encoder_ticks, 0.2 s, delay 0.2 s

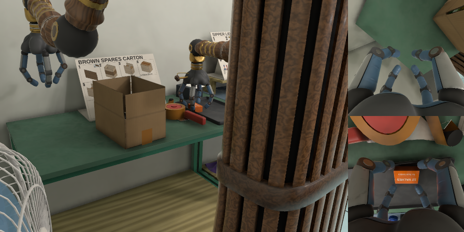R joints 16 17 0 70 0 -87 41, 643 -395 839, 0 0 -100, 56 -83 0, 90, tips 0 -55 179, 55 0 179, 0 55 179, -55 0 179. L joints 25 29 -29 82 15 -103 91, 744 292 1034, 7 -2 -100, -9 -100 1, 50, tips 0 35 179, 35 0 179, 0 -35 179, -35 0 179. Torso joints 628. Base. Camera -439 622 1296, 73 -59 -33, -63 -78 1
2226,2240,2044,2842,2049,1063,2514,90,0,-55,179,55,0,179,0,55,179,-55,0,179,2328,2377,1718,2985,2216,872,3079,50,0,35,179,35,0,179,0,-35,179,-35,0,179,628,0,0,2048

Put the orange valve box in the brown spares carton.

2226,2240,2044,2843,2049,1063,2514,80,0,-50,179,50,0,179,0,50,179,-50,0,179,2328,2377,1718,2985,2216,872,3079,51,0,35,179,36,0,179,0,-35,179,-35,0,179,628,0,0,2048
